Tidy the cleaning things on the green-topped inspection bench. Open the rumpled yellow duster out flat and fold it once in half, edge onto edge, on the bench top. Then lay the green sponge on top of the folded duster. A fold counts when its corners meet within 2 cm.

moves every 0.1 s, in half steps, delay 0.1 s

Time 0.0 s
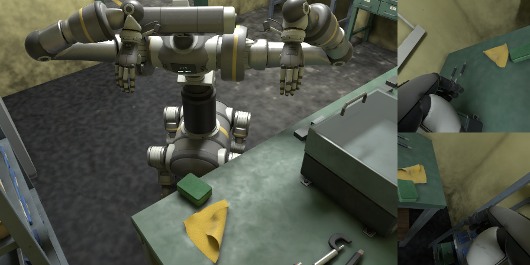C541 R445643477500600500483500401081t513490603i518589604m503590605r489590602l476588586e372620497 L556640464500600500517500598081t513510603i518411604m503410605r489410602l476412586e613647517

hold
Lm500501500
Li498500500m500516499r500509501l500502501
Li496500500m500537488r500536496l502520506
Li496500500m501548468r502554473l505545497
Li497500500m502537463r502545457l506552474
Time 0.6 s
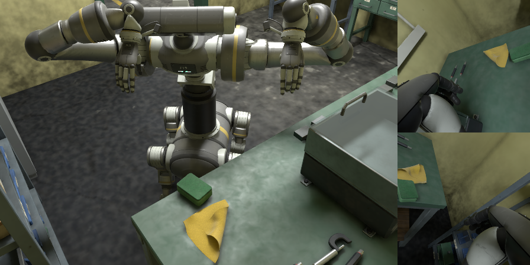C541 R445643477500600500483500401081t513490603i518589604m503590605r489590602l476588586e372620497 L556640464500600500517500599074t513510603i515411604m503437600r489433602l477423590e613647517

Lm502517472r502522461l504534460
hold
Lm500501494l500500486
Lm500500496r500500498l500500496
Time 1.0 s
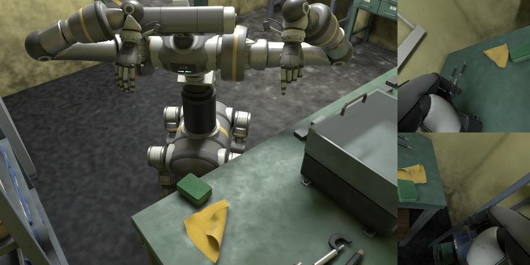C541 R445643477500600500483500401081t513490603i518589604m503590605r489590602l476588586e372620497 L556640464500600500517500599061t513511603i513411604m505464566r491467559l482467553e613647517

Rm500499500 Lr500500498
Ri498500500m500484499r500491501l500498501
Ri496500500m500463488r500464495l502480506 Ll500500499
Ri496500500m501452468r502446473l505455497 Lr500500499
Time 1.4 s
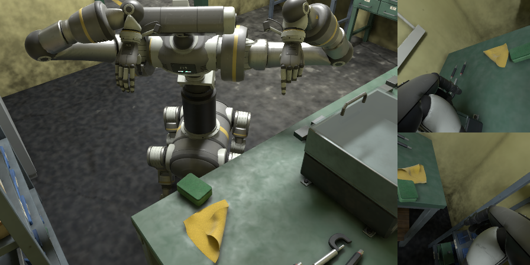C541 R445643477500600500483500401081t513490603i517589604m503581605r489585603l476586587e372620497 L556640464500600500517500599061t513511603i513411604m505463563r491467557l482468551e613647517

Ri497500500m502463463r502455456l506448474
Rm502483472l504466460
Rr501496480 Lr500499499
Rm500499494l500499487
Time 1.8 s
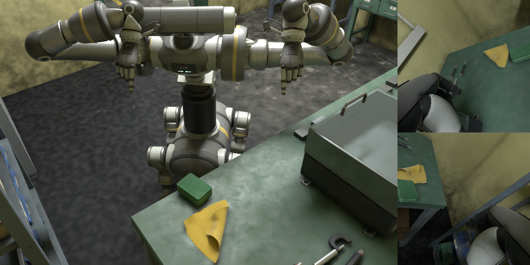C541 R445643477500600500483500401061t513490603i513589604m505537569r491533564l482532566e372620497 L556640464500600500517500599061t513511603i513411604m505463563r491467556l482468550e613647517

Rm500500496r500501496l500500496
Rl500500498
Rr500500498 L496502494500500502500
Rr500500499 L491504487500500504500
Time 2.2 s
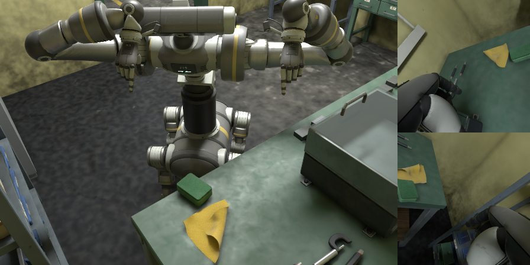C541 R445643477500600500483500401061t513489603i513589604m505537563r492534557l482532551e372620497 L556640464500600500517500599061t513511603i513411604m505463563r491466556l482468550e613647517

L484506479500500506500
L476508474501500508500
L469510466501498508500
L463512459501498510500
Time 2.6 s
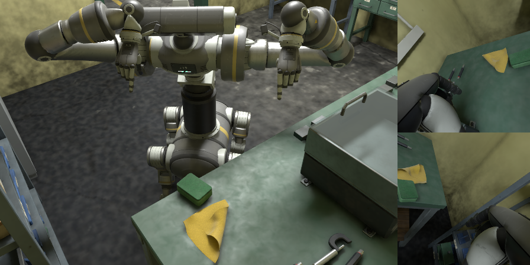C541 R445643477500600500483500401061t513489603i513589604m505537563r492534556l482533551e372620497 L552642459495600500517500599061t513511603i513411604m505463563r491466556l482468550e613647514

L457516455501498512500
L452520451501498512500
L448522450501498510500e489486455
Re498498502 L444526450503496510500e485476459
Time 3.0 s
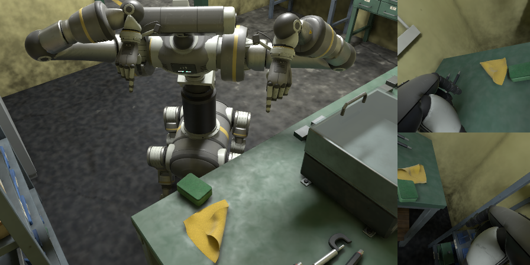C541 R445643477500600500483500401061t513489603i513589604m505537563r492534556l482533551e372620497 L542646448487599501515501599061t513511603i513411604m505463563r491466556l482468550e611645505

L442528452503496510500e485472459
Re500502498 L442532450501494508500e481470459
L444540450502494506500e481466459
L451540455500494506500e479466463
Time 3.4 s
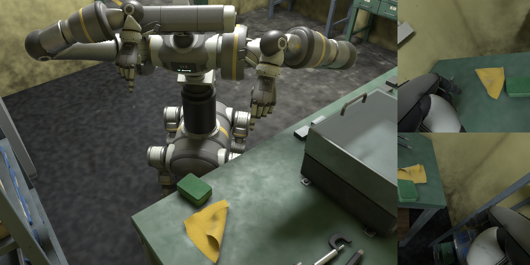C541 R445643477500600500483500401061t513489603i513589604m505537563r492534556l482533551e372620497 L529652438481598503512499599061t513511603i513411604m505463563r491466556l482468550e607639496

Re502500498 L455540459500492504500e478464470
L463542463500492502500e478460470
Re500498502 L471544464500492500500e476460478
L480542469498492498500e479460483
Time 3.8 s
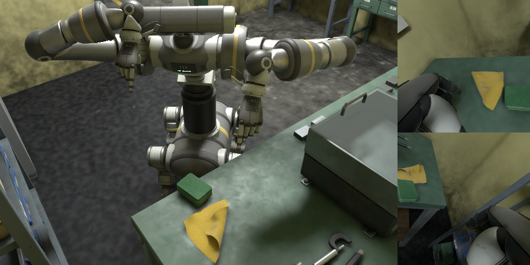C541 R445643477500600500483500401061t513489603i513589604m505537563r492534556l482533551e372620497 L520661429479598503507499600061t513511603i513411604m505463563r491466556l482468550e602631488

L488542471498492498500e477462486
L496538472498492498500e477462490
L502532478498492496500e479462493
L507528481498492496500e482466495
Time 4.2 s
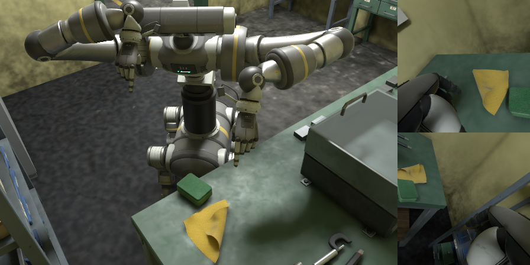C541 R445643477500600500483500401061t513489603i513589604m505537563r492534556l482533551e372620497 L518670422480598500501500600061t513511603i513411604m505463563r491466556l482468550e597622485

L509526483498492496500e484474495
L511522485498494498500e488480499
L511516489498496498500e490482501
L510510493498496498500e492486501
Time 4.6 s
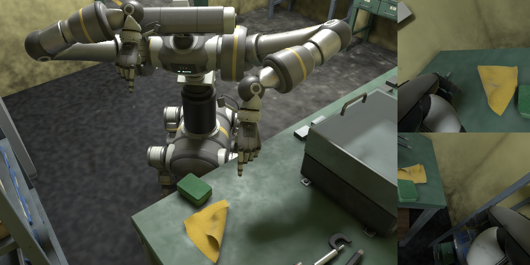C541 R445643477500600500483500401061t513489603i513589604m505537563r492534556l482533551e372620497 L520675419482598498495501600061t513511603i513411604m505463563r491466556l482468550e594616484

L506506496e494490500
hold
hold
hold
hold
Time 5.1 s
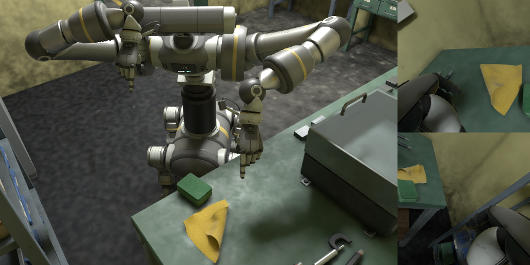C541 R445643477500600500483500401061t513489603i513589604m505537563r492534556l482533551e372620497 L521676418483599497494502600061t513511603i513411604m505463563r491466556l482468550e593614485

R505506486500498500500t500501500e502498500 L500502498t500499500
R514514469500494498500t500504501i500497501e498500500 L498504496t500496501i500504501
R524526444500488496500t500507501i500493501e505514486 L496508494t500493501i500507501
R531536424498484494500t500509501i500490501 L493510492500498500500t500491501i500510501
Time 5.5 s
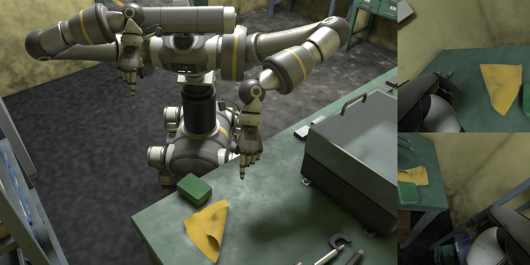C541 R447645472501600500486500401058t513492604i513587604m505537563r492534556l482533551e372620497 L521677417483599497494502600057t513508604i513414605m505463563r491466556l482468550e592614484

R538542411498482494500t500511500i500489500 L493512490t500489500i500510500
R539546407500482494500t500511500i500490500 L493512490500498502500t500489500i500510500
R541546405500482494500t500511500i500490500 L493512490500498502500t500489500i500510500
R541544405497480492500t500511500i500489500 L491510491t500489500i500511500
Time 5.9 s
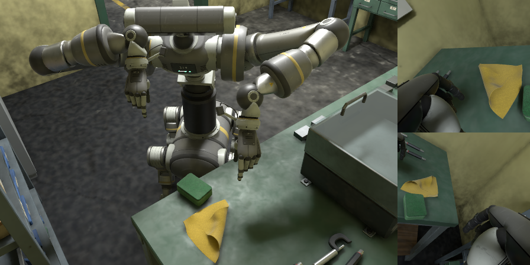C541 R455654453505600501499501400038t513504604i513574605m505537563r492534556l482533551e375629488 L520679416482598497493502600038t513496604i513426605m505463563r491466556l482468550e590614482

R541544405497480492500t500507500e525540464 L491512491500498502500t500493500i500504500
R541546405499480492500t500510499i500491499m500500499r500500499l500500499e530536466 L493512490t500491499i500509499m500500499r500500499l501500499
R541544403500482494500t500498500i499500500m500500499 L493512490t500502500i500501500m499500500r501500500l501500500
R539544405498482494500t500501500i500498500m499500500 L491512491500498500500t500499500i500504500m499500500r501500500
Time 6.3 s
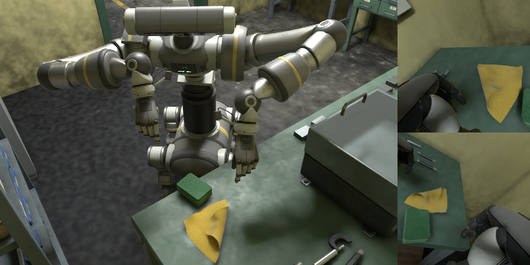C541 R463662435510600501512500401024t513514604i513564605m505537562r492534556l482533550e381637480 L518682414482598497491502600025t513486604i513434605m505463562r491466555l482468550e588614479

R541546405499480492500t500501501i500499501m500500501 L491512491500498502500t500498501m500500501r500500501
R541546403499480492500t501514498i502486498m500500499r500500499 L493514490t501485498i501513498m501500499r499500499l500499499
R541546403499482492500t500501500i499500500m501500500r500500501 L493512488t500499500i499500500m501500500r499500500l500499500
R541544405499482492500t500503500i500499500 L491512491500498500500t500498499i500501500
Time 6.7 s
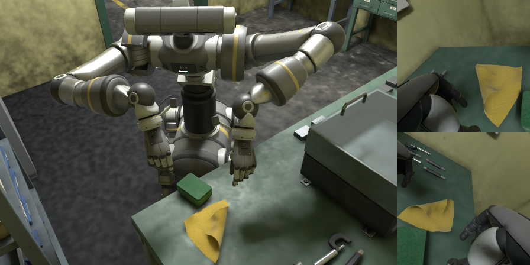C541 R472672415514599503526500403018t513517605i513560605m505537562r492533555l482533550e391646472 L516684412481598497491502600018t513483605i513440605m505464562r492466556l483467550e586614476

R541544405500480494500t499496501i499506501m500500501r500500501 L491512491500498502500t499505501i499495501l500500501
R541544405500480494500 L493512490498498502500
R541542407501482492500 L495512490
R538538413502484494500t500499500 L493510492500498500500
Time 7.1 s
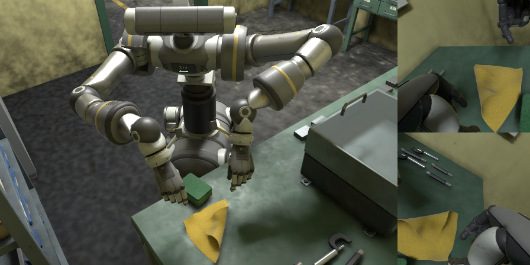C541 R481682394517598506540499408018t513518605i513561605m505537562r492533556l482533550e405652465 L515687409480598496489502599019t513483604i513439605m506464562r491466556l482467550e584615473

R529528436500488496500 L494508494
R521518458500492496500 L498506496
R509508479
L500500500
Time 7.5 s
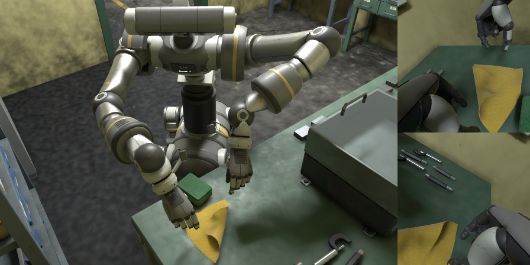C541 R487688380520597509548499412019t513517605i513561605m505537562r492533556l482533550e423655461 L513689408480598496489502599019t513483605i513439605m506464562r491466556l482467550e582615472

hold
hold
R502508500 L498508496498498500500t500497500i500501500
R502518502 L493520492494496500500t500494500i500505500
R502532504 L487534489490492499500t500494500
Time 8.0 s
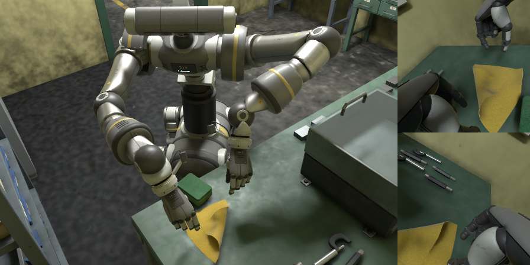C541 R487689379520597509548498412019t513517605i513561605m505537562r492533556l482533550e424656461 L513689408480598495488503599019t513483605i513439605m506464562r491466556l482467550e582615471

R502540506 L485544487486492499500t500495500i500505500
R502542506 L487546491486494499500t500495499i500504499
R502536502 L494542496488496499500t501484495i502514496m500500498r500500498l500500498
R500530502 L498534498492498499500t500498500i500502500m499500500r501500500l500500499
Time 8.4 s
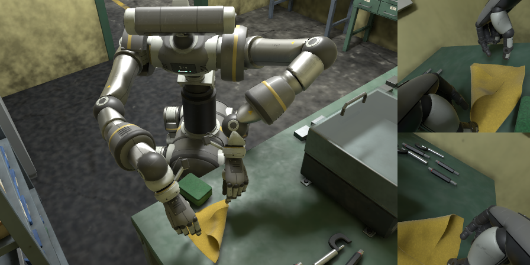C541 R488697380521597509548498412019t513517605i513561605m505537562r492533556l482533550e423660461 L511698405481597485483511598010t513476605i513444605m506464562r491466556l482467550e578620465

R500524500 L500530500494498498500t501491497i501509498m500500499r500500499l500500499
R500518500 L500522500t500508502i499493502m500500501r500500501l500500501
R500514500 L500514502498500500500t500507501
L500506500
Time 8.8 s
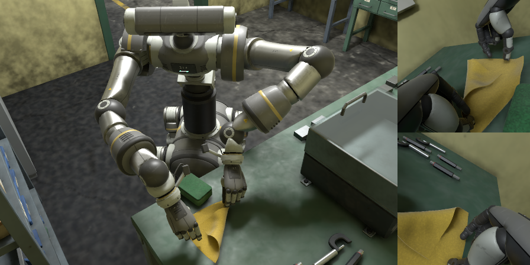C541 R488703380521597509548498412019t513517605i513561605m505537562r492533556l482533550e424663461 L510704405483597480482516597000t513468602i514452604m505464561r492466555l482467549e577625462

hold
L500504500t499504501
Lt499504501
Lt499505501
R500500500 Lt499508501i500497500
R498500502 L500502500t499513501i500494500
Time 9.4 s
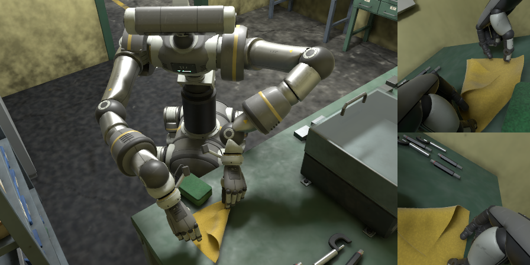C541 R488703380521597509548498412019t513517605i513561605m505537562r492533556l482533550e424663461 L510705405482596480482517597006t513473604i513446605m506464562r492466556l482467550e577625462

R494502504 L502500498t499516501i500493500
R491502509 L502498496t498515501
R489502511 L502500494t498512501
R489502513 L502500496
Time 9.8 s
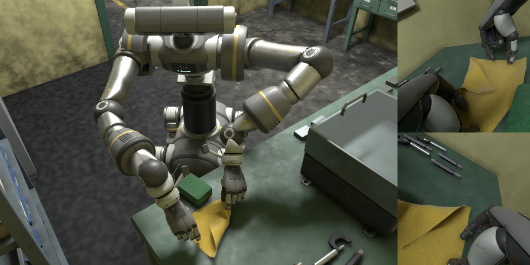C541 R487704381521597509548498412019t513517605i513561605m505537562r492533556l482533550e421664462 L510704404482596480482517597018t513482604i513440605m506464562r492466556l482467550e577625462

R489504511 L502502496502500500500
R491504509 Lt500493499i500504499
R492504507 L502504496504500500500t501480497i501514497m500500498r500500498l501500498
R498504504 L502508496512500501500t503468491i503525492m500500497
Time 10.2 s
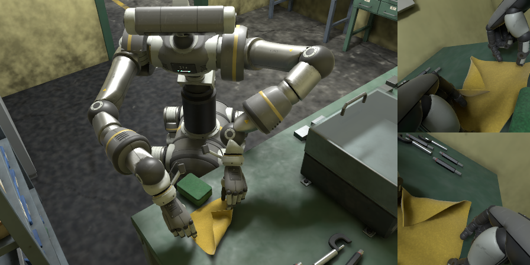C541 R484704384521597509548498412019t513517605i513561605m505537562r492533556l482533550e417665463 L511704403482596481482516597026t512489605i513439605m506464562r492466556l482467550e577625462

R500506500500498500500 L500510496518500503500t503466487i504528488r500500497
R500508500 L500508496516500503500t500511502i499487503m500500502r500500501l500500501
L500504498512500503500t499518505m500500502
R500506500 L500502498m500500503
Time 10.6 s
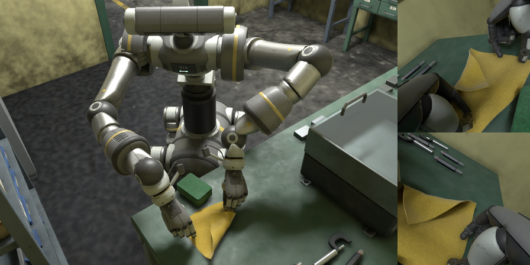C541 R484705384521597509549498413019t513517605i513561605m505537562r492533556l482533550e416665463 L511706403481598491482505598000t513465600i515456601m506464560r492466553l482467548e575623462

L500504500t499513502
Rt499499500 Lt499511501i499496500
Lt498510501i499499500
Lt498510501
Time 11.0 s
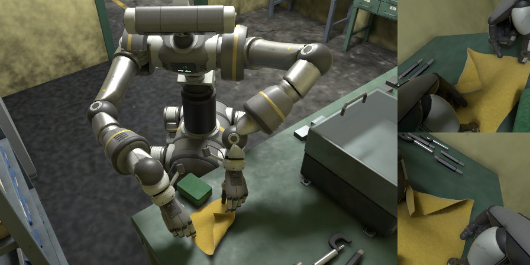C541 R484705384520597509549498413018t513518605i513561605m505537562r492533556l482533550e417665463 L510705403480598494482502598015t514479604i513439605m506464563r492466555l482467550e575623462

Rt499498500 Lt497508501
Rt499500500i500499500 Lt497505501
Rt500504500i500496500 Lt498497500i500504500
Ri500495500 Lt498496500i500505500
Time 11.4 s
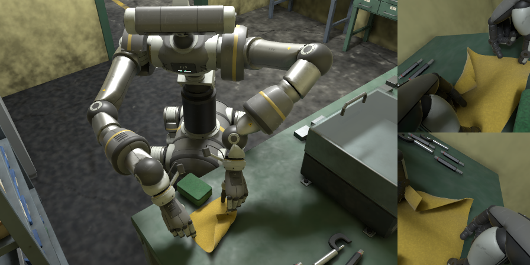C541 R484705384520597509549498413019t513518604i513561605m505537562r492533556l482533550e417665463 L510705403479598494482502598021t514484604i512438605m506464563r492466555l482467550e575623462

Ri500495500 Lt499495500
Rt499504500i500495500 Li500505500
Rt499504500i500495500 Lt499496500i501505500
Ri500495500 Lt499496500
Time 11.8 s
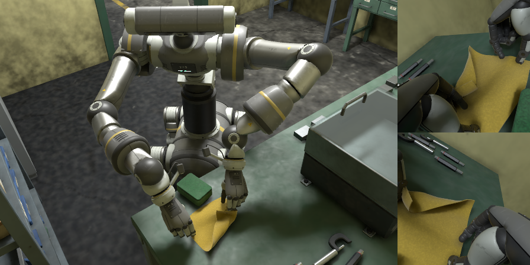C541 R484705385520597509549498413012t514521604i513556605m505537562r492533556l482533550e417665463 L510705403479598494482502598014t514480604i512443605m506464563r492466555l482467550e575623462

Rt499504500i500494500 Li500505500
Rt499504500i500494500 Lt498496500i500504500
Rt499504500i501494500 Lt498496500i500505500
Rt499504500i501494500 Lt498496500i500505500
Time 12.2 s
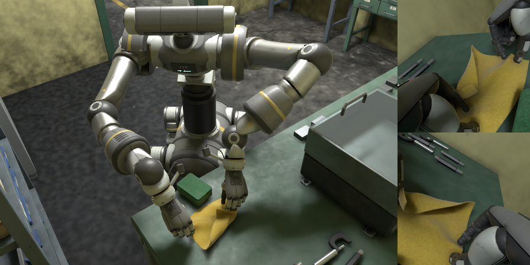C541 R484705385520597509549498413005t513525604i513550606m505537562r492533556l482533550e416665463 L510705403479598494482502598009t514477604i513448605m506464563r492466555l482467550e575623462

Rt499504500i501494499 Lt499496500i501505500
Rt500505500i501493499 Lt499496500i501506500
Ri501494498 Lt498496500i501506499
Rt499506500 Lt498495500i501507499
